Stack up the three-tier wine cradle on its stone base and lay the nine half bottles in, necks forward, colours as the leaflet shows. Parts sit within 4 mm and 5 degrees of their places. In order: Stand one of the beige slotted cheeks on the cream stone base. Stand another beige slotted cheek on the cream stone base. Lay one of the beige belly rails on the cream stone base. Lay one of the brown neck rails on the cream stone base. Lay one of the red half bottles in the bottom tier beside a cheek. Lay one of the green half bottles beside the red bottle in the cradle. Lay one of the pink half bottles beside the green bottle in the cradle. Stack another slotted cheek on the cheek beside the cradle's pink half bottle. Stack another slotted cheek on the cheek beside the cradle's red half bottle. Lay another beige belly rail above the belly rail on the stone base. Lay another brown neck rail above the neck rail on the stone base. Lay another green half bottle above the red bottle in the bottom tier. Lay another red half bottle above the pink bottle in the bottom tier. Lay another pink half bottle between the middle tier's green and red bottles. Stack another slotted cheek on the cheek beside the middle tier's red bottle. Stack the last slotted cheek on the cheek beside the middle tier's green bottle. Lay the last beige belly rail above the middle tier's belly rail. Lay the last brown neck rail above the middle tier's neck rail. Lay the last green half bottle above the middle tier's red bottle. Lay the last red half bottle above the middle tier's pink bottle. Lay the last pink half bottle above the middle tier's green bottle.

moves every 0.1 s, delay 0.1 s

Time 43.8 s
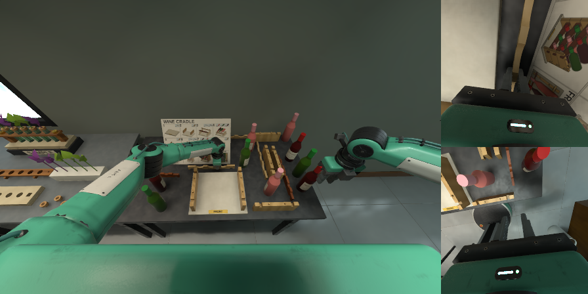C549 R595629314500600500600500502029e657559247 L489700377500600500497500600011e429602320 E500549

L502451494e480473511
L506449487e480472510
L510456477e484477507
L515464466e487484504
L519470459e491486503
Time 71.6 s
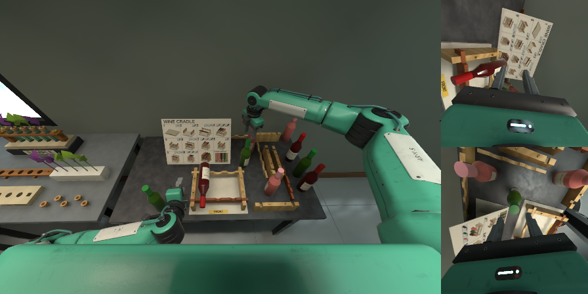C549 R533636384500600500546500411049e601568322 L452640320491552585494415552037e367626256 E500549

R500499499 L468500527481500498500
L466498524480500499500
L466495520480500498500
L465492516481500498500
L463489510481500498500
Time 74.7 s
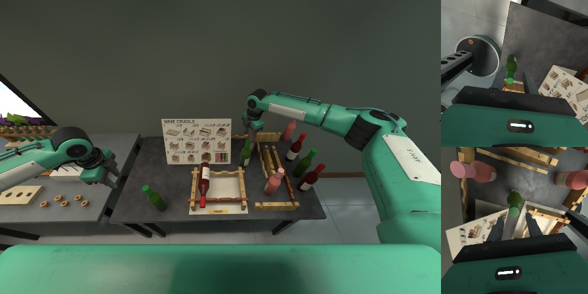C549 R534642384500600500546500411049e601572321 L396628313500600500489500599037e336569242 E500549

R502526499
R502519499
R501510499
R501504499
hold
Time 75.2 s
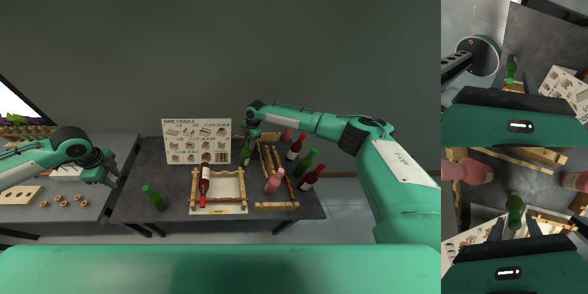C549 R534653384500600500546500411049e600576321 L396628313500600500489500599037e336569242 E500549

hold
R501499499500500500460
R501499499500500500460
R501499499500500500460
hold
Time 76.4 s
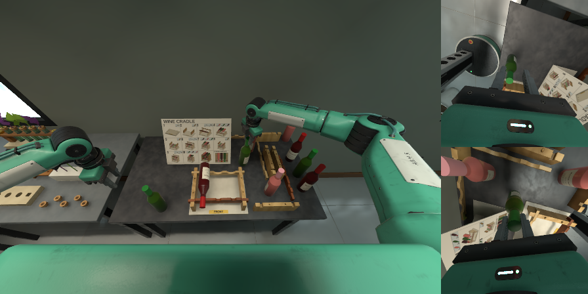C549 R531644378497600507544508410026e606572318 L396628312500600500489500599037e336569241 E500549

R481489469515505507500e522500487
R482498469516505508500e517506488
R482500469516505508500e514508489
R483501468516505508500
R483499468517505507500
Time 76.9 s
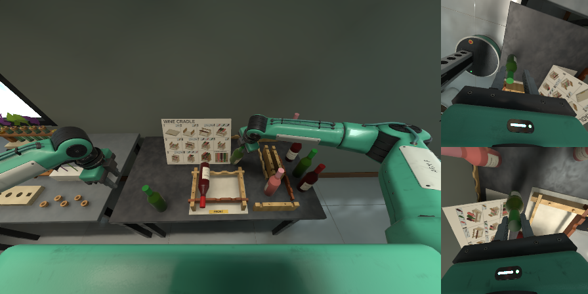C549 R521642363486591538532540414026e615575312 L396628313500600500489500599037e336569242 E500549

R483500468517505506500
R482500468517504506500
R482500468518504506500
R483501468518504506500
R483502468518505506500
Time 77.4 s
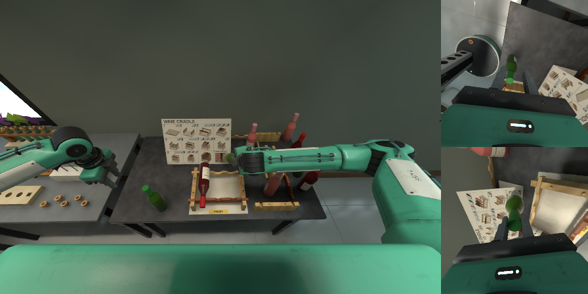C549 R512644348483573567520569430026e613590309 L396628313500600500489500599037e336569242 E500549

R482503468519505506500
R482503469519505505500
R483503469519504504500e473535495
R484503469520504504500e470533495
R484503469520504504500
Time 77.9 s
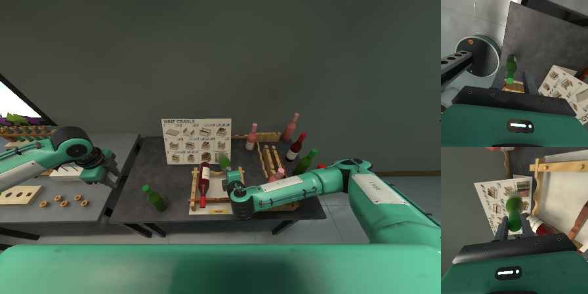C549 R503646332486546588508589455026e600609306 L396628313500600500489500599037e336569242 E500549

R484505470520505503500e467538487
R485508472520505502500e471544476
R487514473521505502500e476547465
R489519475521505502500e481545458
R492528479520505502500e485542452
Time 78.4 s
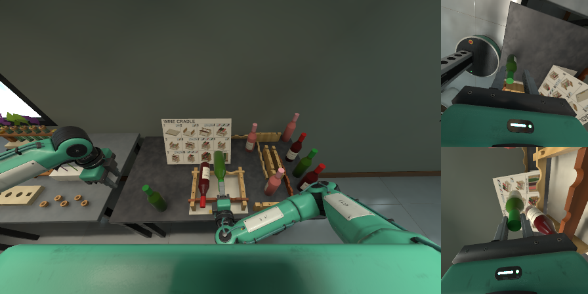C549 R496653318493513599501599488026e587631292 L397628313500600500489500599037e336569242 E500549

R494535483517504501500e489538449
R497534489511502500500e493528456
R500526494e497517469
R502513498e499508484
hold
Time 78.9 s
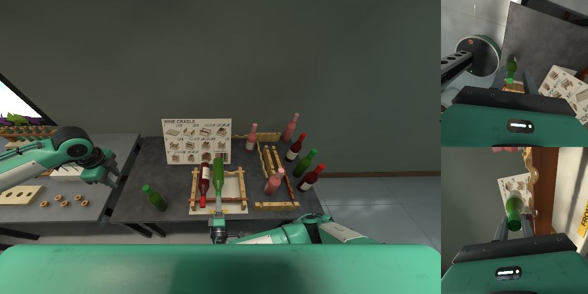C549 R494669314497500600500600500026e584644273 L397628313500600500489500599037e336569243 E500549

hold
R501496499505500500500
R501496499506500500500
hold
hold
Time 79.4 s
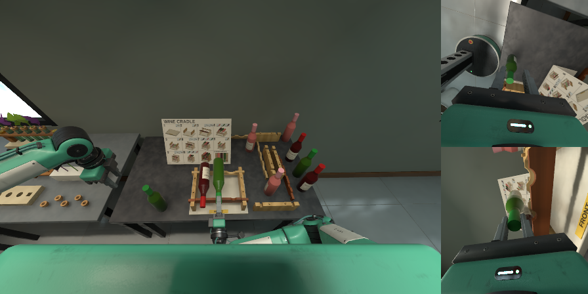C549 R494669314497497600500600503026e584644273 L397628313500600500489500599037e336569243 E500549

R500503499
R500508498
R500511497
R501512498503500501500
R501511499
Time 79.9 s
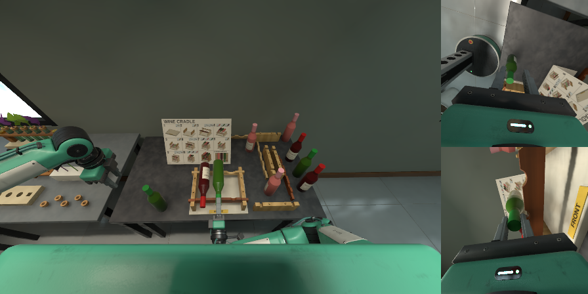C549 R494674313497498600500600502026e583646271 L397628313500600500489500599037e336569243 E500549

R501509499503500500500
R500505499
R500502500
R501499500503500500500
hold
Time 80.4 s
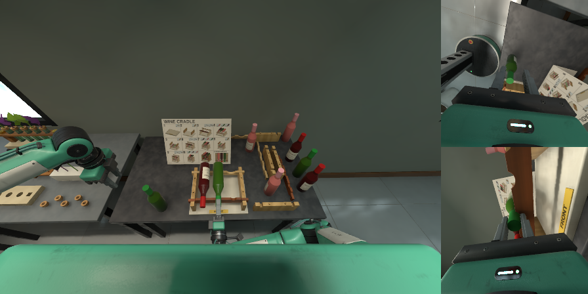C549 R494678313497498600500600502026e582646270 L397628313500600500489500599037e336569243 E500549

hold
R501499499500500500515
R501499499500500500511
hold
hold
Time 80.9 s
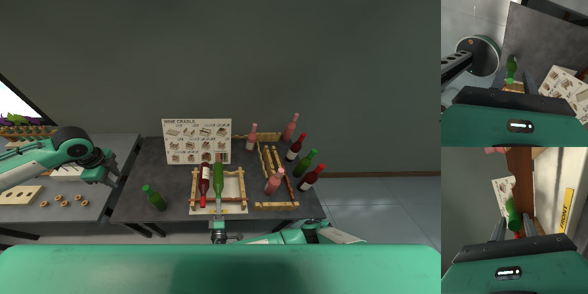C549 R494677314497499600500600501037e582646270 L397628313500600500489500599037e336569243 E500549

R501499493
R501499482e499502496
R502498472e501506486
R502494469e505508475
R509488477498499500500e515503480
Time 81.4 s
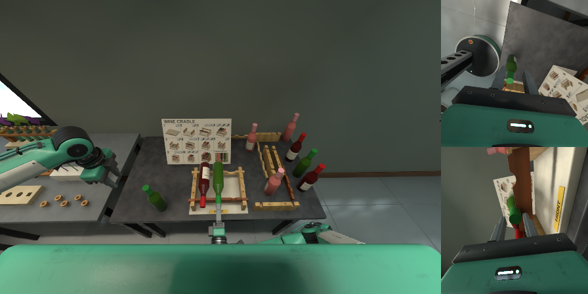C549 R494676304497499600500600502037e583648264 L397628313500600500489500599037e336569243 E500549

R519480493494498500500e528493496
R528479509489497500500e538484509
R529483518485496499500
R528487520482495499511
R525489519482495498500
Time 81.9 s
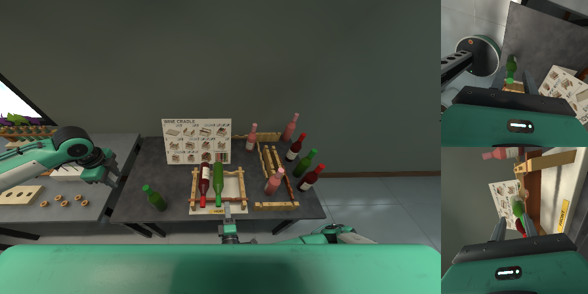C549 R506668308491520597502598480048e601640266 L397628313500600500489500599037e336570243 E500549

R524490518482495498500
R524491518481495498500e534470516
R526490518481495497500e534466517
R525488517481495497500e532465516
R526486515481495497500e531463515
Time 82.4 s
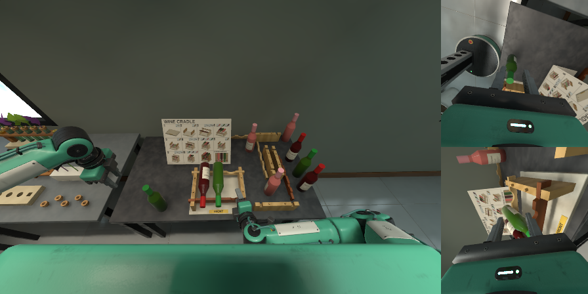C549 R518663318484552584510585449048e619625274 L396629313500600500489500599037e336569243 E500549

R526485513482495496500e529462515
R527485512482494496500e527459513
R527484512481494496500e525457512
R527483510481495495500e523457512
R527483509481495494500
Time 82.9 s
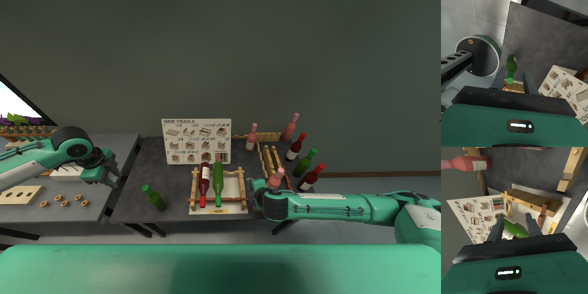C549 R531655325482578561522563426048e633604280 L396628313500600500489500599037e336569243 E500549

R527483509481495494500
R527482509481495494500
R528481508481495494500
R529480509482495494500
R529481509482495493500
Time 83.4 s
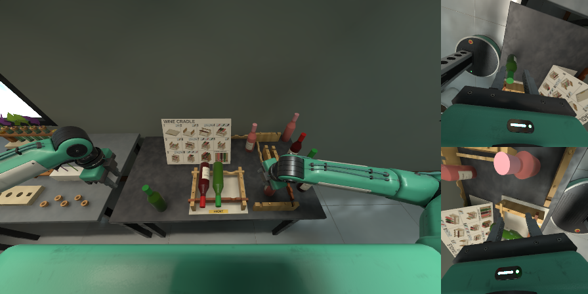C549 R546646330488594531535533412048e640585283 L396628313500600500489500599037e336569242 E500549

R530482508482495492500
R531480508483495493500
R535478510484495493500
R532482510488496494500
R525492508493498497500
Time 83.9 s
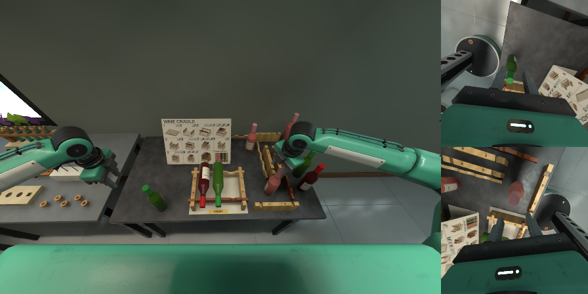C549 R562636336499600502546503411048e642575285 L396628313500600500489500599037e336569242 E500549

R515500505
hold
R501500500500500499500
hold
R500499499
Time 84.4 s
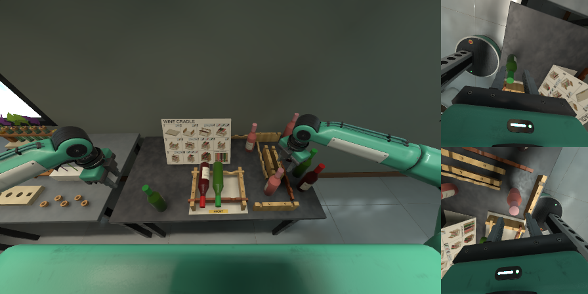C549 R565636337500600500546500411048e642575285 L396628313500600500489500599037e335569242 E500549

R500506499
R500518499
R500529499
R500532499e496510502
R501528499
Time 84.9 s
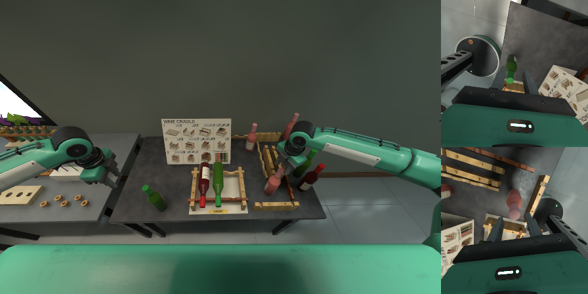C549 R565646337500600500546500411048e641578285 L396628313500600500489500599037e335569242 E500549

R501521499
R500513499
R500506500
R501502499
R501500499
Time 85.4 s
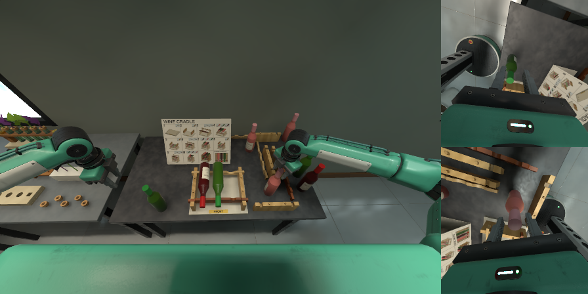C549 R565653338500600500546500411048e640581285 L396628313500600500489500599037e335569242 E500549

R501500499500500500460
R500499499500500500460
R500499499500500500460
R500499499500500500474
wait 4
R499499499
hold
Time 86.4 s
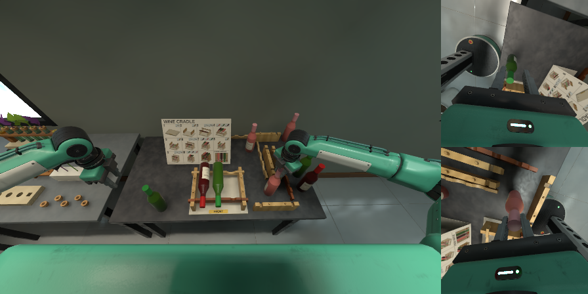C549 R565653337500600500546500411026e640581285 L396628313500600500489500599037e335569242 E500549

hold
hold
R501487499501500501500
R500473499502501501500
R497455503505502502500
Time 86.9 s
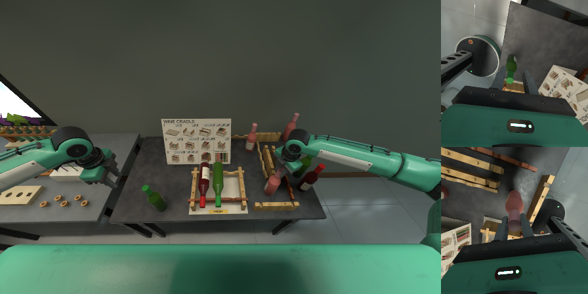C549 R565649337500600500545501411026e641579284 L396628313500600500489500599037e335569242 E500549

R492444505509503504500
R486445510514504507500
R479456514517505508500
R471473520518505508500e494499509
R464488524518505507500e488507517
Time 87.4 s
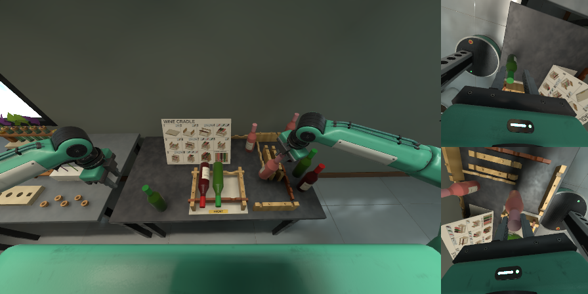C549 R556627344490596525537527411026e643574284 L396628313500600500489500599037e335569243 E500549

R459502524518505507500e482515521
R458510521518505507500e480522520
R458513513518505507500e479527517
R459513504518505507500
R460512490518505506500
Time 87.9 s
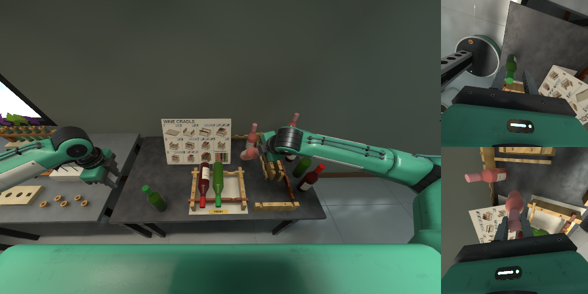C549 R535632353484581557524559423026e633586292 L396628313500600500489500599037e336569242 E500549

R464509478518504506500
R469505469519504505500
R475501463519505505500
R480500460519505505500
R483500459520504505500
